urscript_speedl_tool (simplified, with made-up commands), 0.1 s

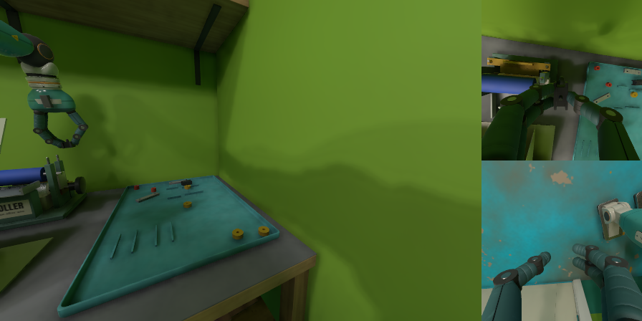R 100 700 -466, 0 100 0, -41 0 91, 33, tips 0 -26 146, 12 24 147, -12 24 147. L -533 36 497, -3 98 21, 85 -8 51, 15, tips 0 15 144, 12 -18 146, -12 -17 146. Base. Head 46 11. Camera 1046, 0 19 98, 100 0 0

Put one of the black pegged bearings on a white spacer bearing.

right: speedl(in_tool([0.000, 0.000, 0.000, 0.00, 0.00, 0.00]), a=5)
right: rq_move(188)
right: set_thumb([0.000, 0.000, 0.000])
right: set_index([0.000, 0.000, 0.000])
right: set_middle([0.000, 0.000, 0.000])
left: speedl(in_tool([-0.028, -0.085, 0.023, -0.01, -0.01, 0.07]), a=5)
left: rq_move(254)
left: set_thumb([0.000, 0.000, 0.000])
left: set_index([0.000, 0.000, 0.000])
left: set_middle([0.000, 0.000, 0.000])
set_base([0.000, 0.000, 0.00])
set_head([0.00, 0.00])
